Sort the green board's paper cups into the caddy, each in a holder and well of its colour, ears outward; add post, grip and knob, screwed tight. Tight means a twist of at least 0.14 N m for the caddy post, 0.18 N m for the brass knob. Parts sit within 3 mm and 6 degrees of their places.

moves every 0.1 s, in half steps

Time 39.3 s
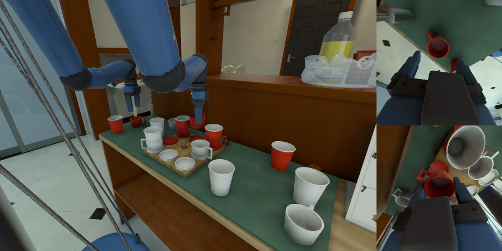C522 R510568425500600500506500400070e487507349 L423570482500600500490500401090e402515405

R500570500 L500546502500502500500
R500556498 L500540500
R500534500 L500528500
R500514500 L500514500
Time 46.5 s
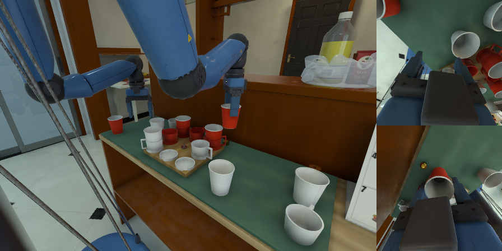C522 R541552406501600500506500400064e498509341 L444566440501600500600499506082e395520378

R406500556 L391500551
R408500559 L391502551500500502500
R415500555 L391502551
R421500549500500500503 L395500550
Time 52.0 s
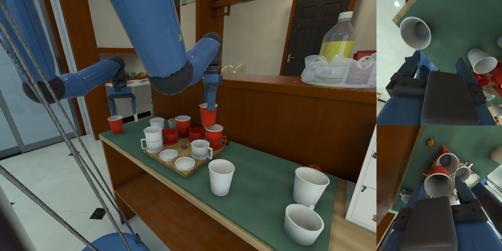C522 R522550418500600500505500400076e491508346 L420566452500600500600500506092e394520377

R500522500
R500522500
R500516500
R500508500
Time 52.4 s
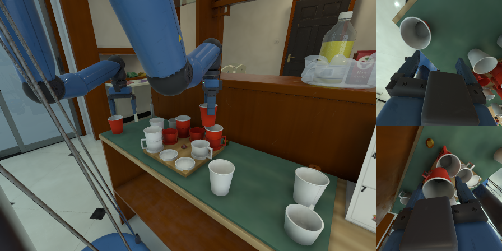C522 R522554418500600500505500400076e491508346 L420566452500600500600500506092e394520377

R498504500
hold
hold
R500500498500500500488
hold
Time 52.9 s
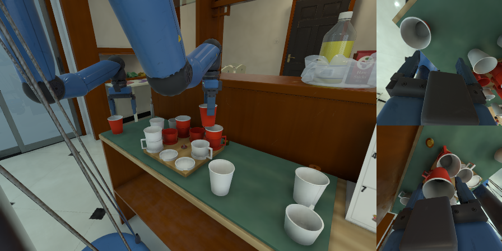C522 R522554418500600500505500400076e491508345 L420566452500600500600500506092e394520377

hold
hold
hold
R500500500500500500495
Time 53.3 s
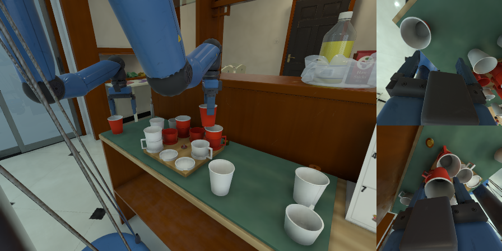C522 R522554418500600500505500400066e491508345 L420566452500600500600500506092e394520377

hold
hold
R500496500 L494500502
R500490500 L484500507
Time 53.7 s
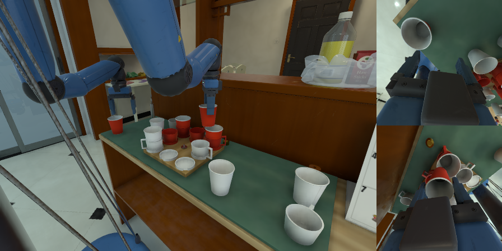C522 R522554418500600500505500400064e491508345 L419566452500600500600500506092e394520377

R500484500 L469500514
R498482502500500500503 L459498520
R500500500 L502500498
hold
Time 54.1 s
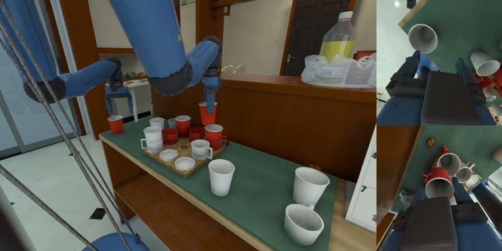C522 R522552418500600500505500400063e491508346 L415566454501600499600499506092e394520378

hold
R500498500500500500503 L500498500
R500498500500500500497
hold
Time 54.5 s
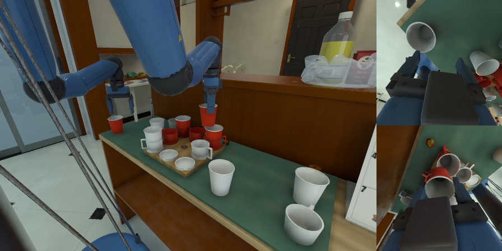C522 R522552418500600500505500400067e491508346 L416566453500600500600500506092e394520378

R500500500500500500496
hold
hold
hold
hold
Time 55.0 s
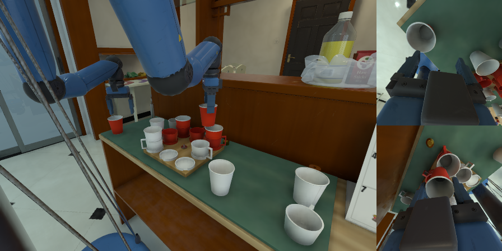C522 R522552418500600500505500400063e491508346 L416566453500600500600500506092e394520378

hold
R498500500500500500503
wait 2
R500500498500500500497
hold
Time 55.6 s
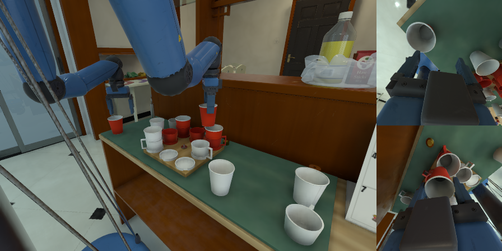C522 R522552418500600500505500400067e491508346 L416566453500600500600500506092e394520378

hold
R500500500500500500505
hold
R500498500500500500508
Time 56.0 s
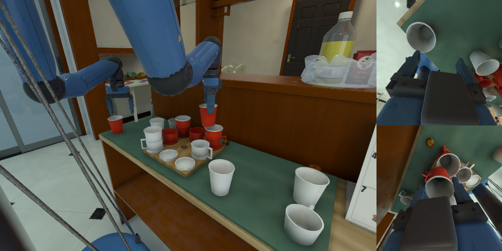C522 R522552418500600500505500400063e491508345 L416566453500600500600500506092e394520378

hold
hold
R500500500
R500500500500500500497
R500500500500500500509
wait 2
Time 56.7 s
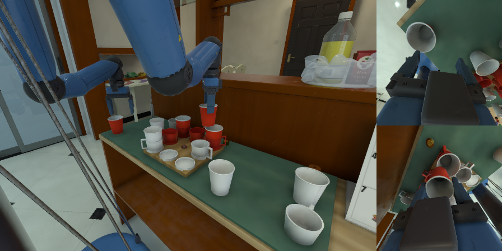C522 R522552418500600500505500400062e491508346 L416566453500600500600500506092e394520378

hold
R500500500500500500497
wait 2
R500498500500500500509
R500498500500500500497
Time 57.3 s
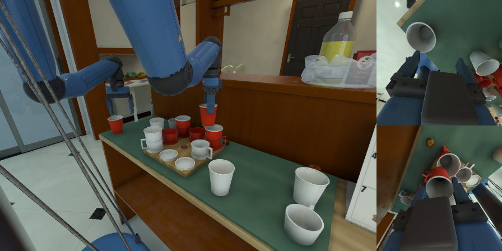C522 R522552418500600500505500400061e491508346 L416566453500600500600500506092e394520378

hold
hold
hold
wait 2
R500500498500500500496
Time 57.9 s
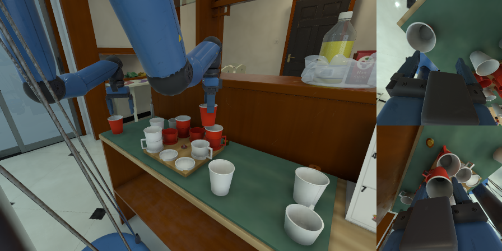C522 R522552418500600500505500400060e491508346 L416566453500600500600500506092e394520378

R500500498500500500509
R500500500500500500497
R500500500500500500490
R500500500500500500497
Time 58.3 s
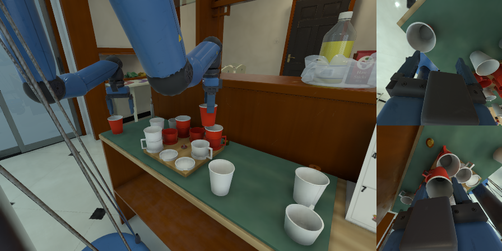C522 R522552418500600500505500400060e491508346 L416566453500600500600500506092e394520378

hold
hold
hold
hold
hold
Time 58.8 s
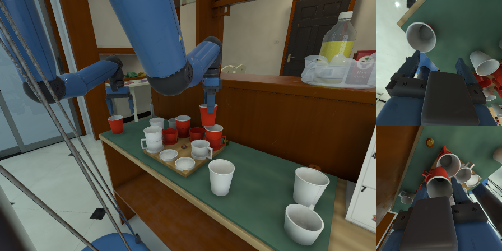C522 R522552418500600500505500400058e491508346 L416566453500600500600500506092e394520378

R500500500500500500504
hold
R500498500500500500497
hold
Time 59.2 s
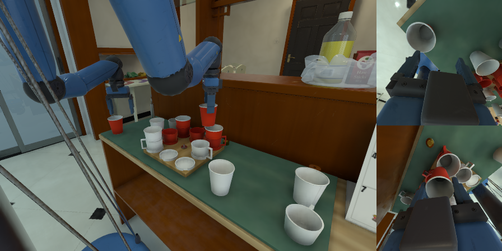C522 R522552418500600500505500400063e491508346 L416566453500600500600500506092e394520378

R500500500500500500494
hold
hold
hold
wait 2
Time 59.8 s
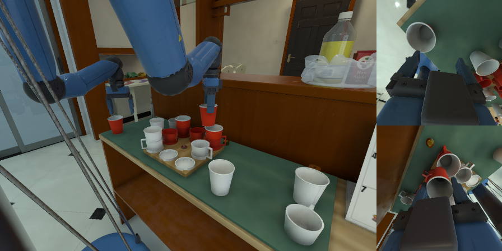C522 R522553418500600500505500400058e491508346 L416566453500600500600500506092e394520378

hold
R500498500500500500503
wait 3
R500500498500500500504
R500500498500500500497
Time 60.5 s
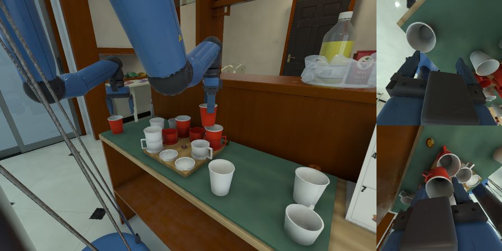C522 R522552418500600500505500400062e491508346 L416566453500600500600500506092e394520378

hold
hold
R500500500500500500503
hold
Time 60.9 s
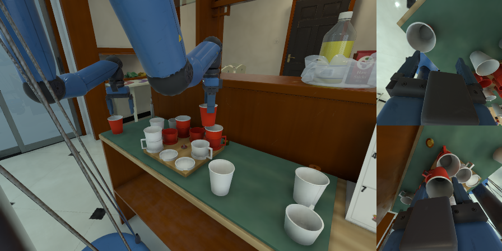C522 R522552418500600500505500400061e491508346 L416566453500600500600500506092e394520378

hold
hold
hold
hold
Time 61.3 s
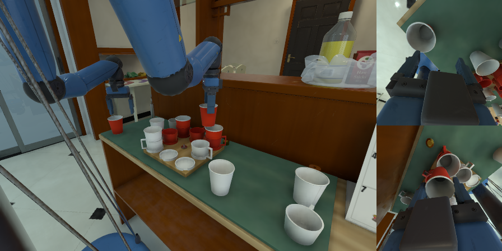C522 R522552418500600500505500400066e491508346 L416566453500600500600500506092e394520378

hold
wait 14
R498494500
R498490500
R500486500
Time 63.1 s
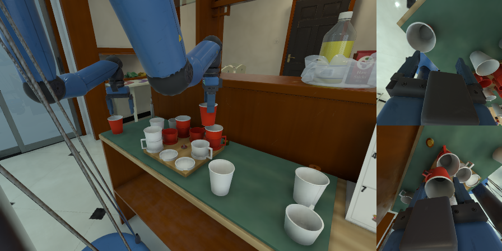C522 R522551418500600500505500400066e491508346 L416566453500600500600500506092e394520378

R500486500
hold
hold
hold
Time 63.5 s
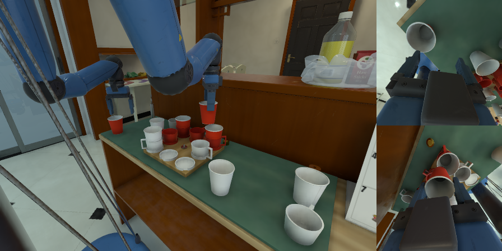C522 R522550418500600500505500400066e491508346 L416566453500600500600500506092e394520378

R494498504 L492500504
R485498509 L481500509
R473500518 L469498514
R464500524 L459498520
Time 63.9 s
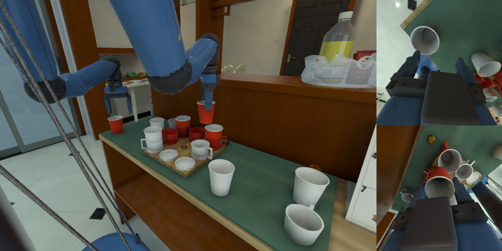C522 R519550420500600500505500400066e490507347 L413566455501600500600499506092e394520379

R460500526 L455500521
R462502524 L457500521
R475512517 L469502514
R487524509 L484506507
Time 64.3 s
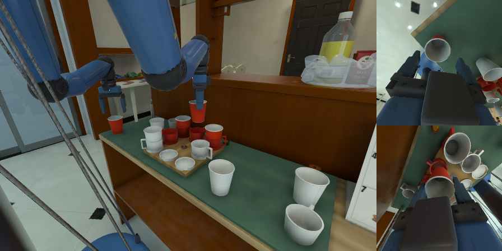C522 R511551425500600500505500400066e488506350 L404567459501600499600499506092e394520381

R494534504 L494508502502500502500
R498540500 L498510500
R500534498 L500510500
R500524500 L500508500
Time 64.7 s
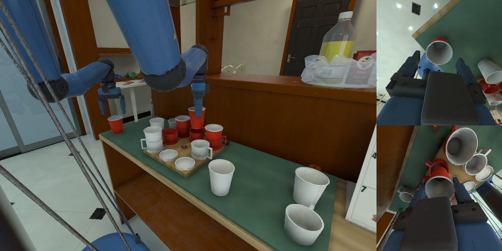C522 R511559426500600500505500400066e487507350 L403569460500600500600500506092e394520381

R500512500
hold
hold
R500502498504498500500 L500504500
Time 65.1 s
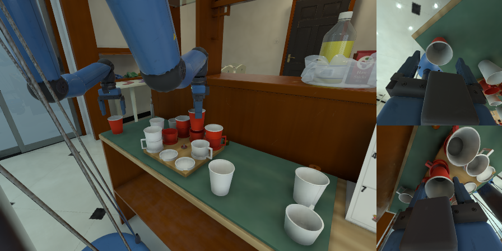C522 R511560426500600500505500400066e487507349 L403569460500600500600500506092e394520381

R502508498506498502500 L500512502
R502520500504500502500 L500526502
R502532500 L500536502
R502544500502500500500 L500538500
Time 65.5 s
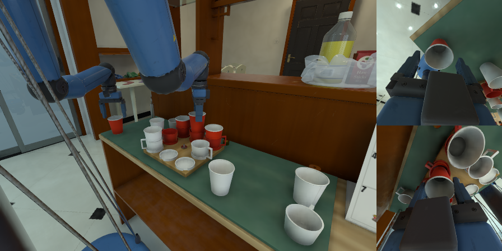C522 R511565425499600503506503400066e487508348 L403575460500600500600500506092e394520381

R502550500 L500536500
R500542500 L500528500
R500526500 L500518500
R500510500 L500506500500500500500
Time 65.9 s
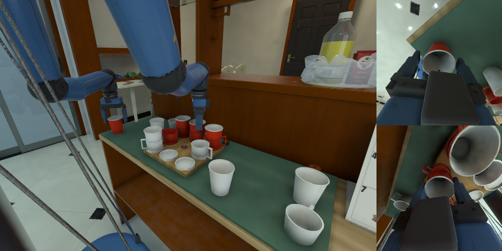C522 R511573426499600503506503400066e488508348 L403581460500600500600500506092e394520381

hold
hold
R500500500500500500520 L500500500500500500470
hold
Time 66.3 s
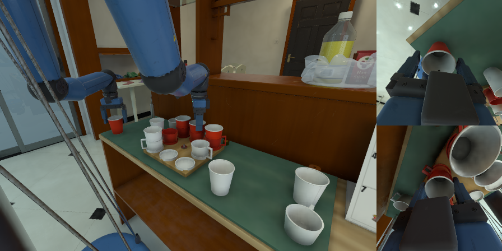C522 R511574426499600504506504400066e488508348 L403581460500600500600500506092e394520381

hold
hold
hold
hold
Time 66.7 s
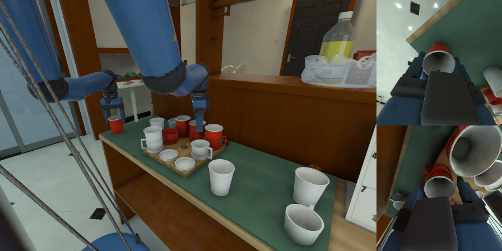C522 R511574426499600504506504400086e488508348 L403581460500600500600500506069e394520381

L500500498500500500494
hold
L500498500500500500490
hold
hold
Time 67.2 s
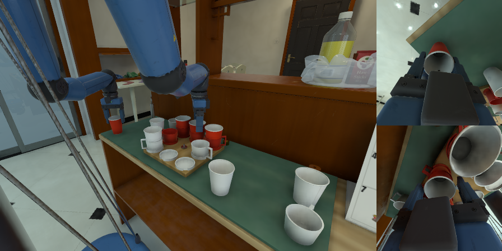C522 R511574426499600504506504400086e488508348 L403581460500600500600500506065e394520381

L500500500500500500514
hold
L500500500500500500503
hold
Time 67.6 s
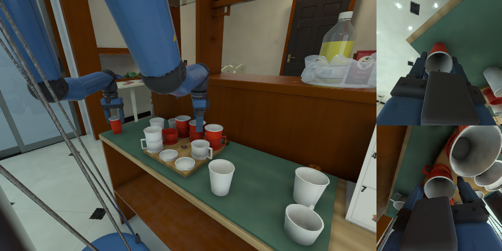C522 R511574426499600504506504400086e488508348 L403581460500600500600500506065e394520381

hold
hold
hold
L500500500500500500497
hold
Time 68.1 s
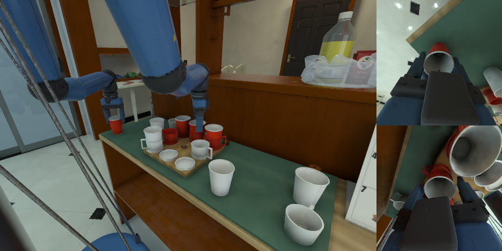C522 R511574426499600504506504400086e488508348 L403581460500600500600500506066e394520381

L500500498500500500490
hold
hold
L500500500500500500504
hold
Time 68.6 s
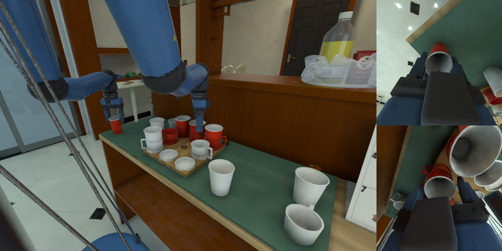C522 R511574426499600504506504400086e488508348 L403581460500600500600500506059e394520381

L498500502
hold
hold
hold
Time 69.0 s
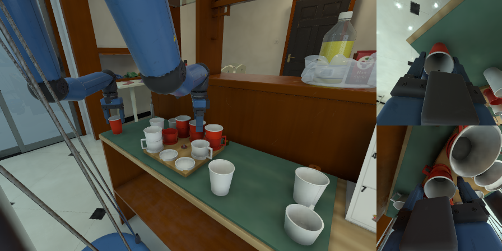C522 R511574426499600504506504400086e488508348 L403581460500600500600500506066e394520381

hold
hold
R500488500500502500500 L506492496
R500476500 L515482491
R500466500 L527470486
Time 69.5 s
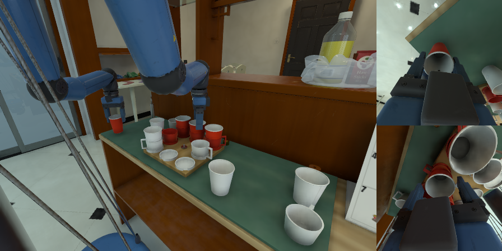C522 R511571426499600504505504400086e488508348 L405579459500600500600500506066e394520380

R500462496 L539456480
R507472488 L554440473
R517486477 L564432468
R537496458498500502500 L574434464
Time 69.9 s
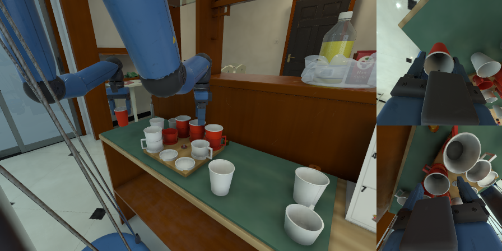C522 R514565422499600504505504400086e488509345 L418565453500600500600500506066e394520378

R552498439 L583444461
R567500420 L585458459
R576500406498500498500 L585472459
R580500403 L585484459
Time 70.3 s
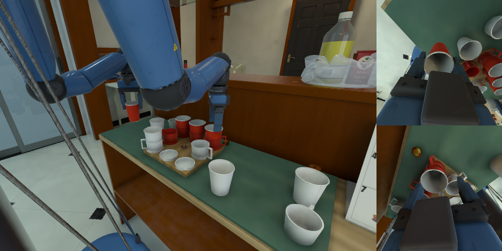C522 R529565404499600503505503400086e490513335 L436557444499600500600501506066e395520379

R580500403 L585494459
R582500401 L583500459
R582500401498500498506 L583500461
R582500401 L585500461
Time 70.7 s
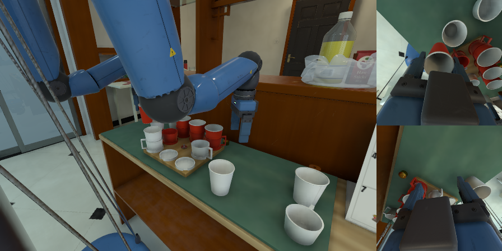C522 R547565382499600502505502400086e492516324 L454557435499600500600501506066e398520381

R582500403496500500500 L585500459
R582500403 L583500461
R582500401498500498500 L576500463
R582500401 L566500468
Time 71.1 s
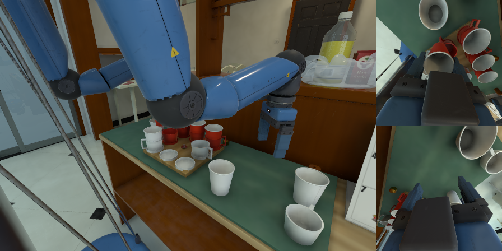C522 R564565360499600502505502400092e496516319 L471557427499600500600501506066e406519385

R582500405498500498500 L554500475
R573498414 L537502482
R560500430496498498500 L525504489
R541502452 L512508495
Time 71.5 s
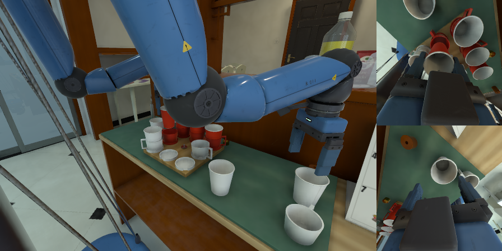C522 R579566343500600500506500400092e504514316 L479558423500600500600500506066e411518386

R524504471 L504514498
R513508487 L498516500
R504514496 L498514500
R500514500 L500512500
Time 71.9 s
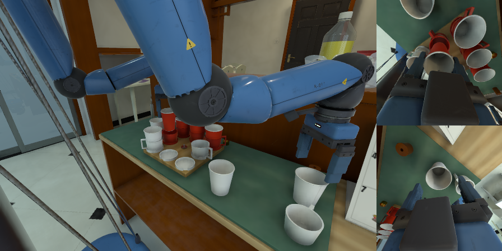C522 R581568340500600500506500400092e506514315 L479561423500600500600500506066e410518386

R498510500 L500510500
hold
R500502502
hold
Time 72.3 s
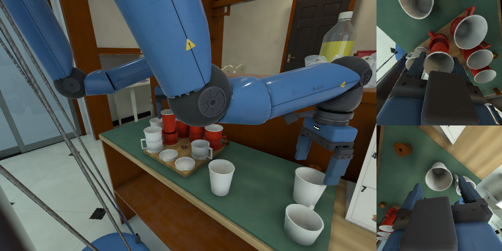C522 R581569340500600500506500400092e506514315 L479562423500600500600500506066e410518386

hold
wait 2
R500504500 L500502504
R502512500 L500508506
R502524500 L500520506
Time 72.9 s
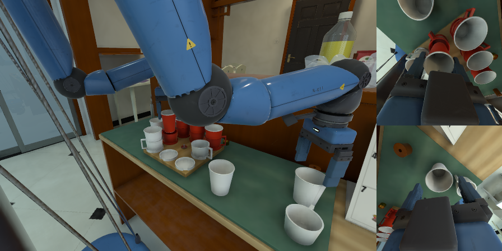C522 R582571341500600500506500400092e506514315 L479563424500600500600500506066e410518386

R502536502 L500532504
R502540502 L500544502
R500536500 L500552500
R500526500 L498542500
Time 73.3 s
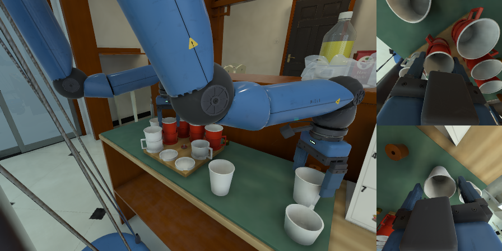C522 R582580341500600500506500400092e506513315 L479573425499600500600501506066e410518385

R500516500 L498526500
R500508500 L500512500
hold
L500500500
R500498500502500500469 L500500500500500500520
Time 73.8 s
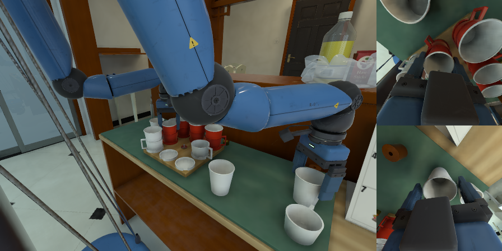C522 R582581341500600500506500400092e507513315 L479576425500600500600500506066e409518385

hold
hold
hold
hold
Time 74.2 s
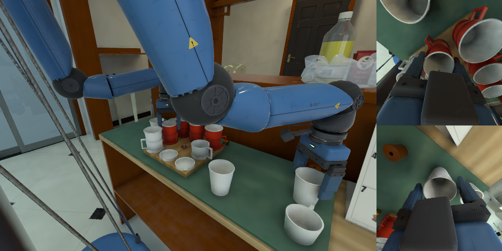C522 R582581341500600501506501400081e507513315 L479576425500600500600500506077e410518385

hold
hold
hold
R498500500500500500490
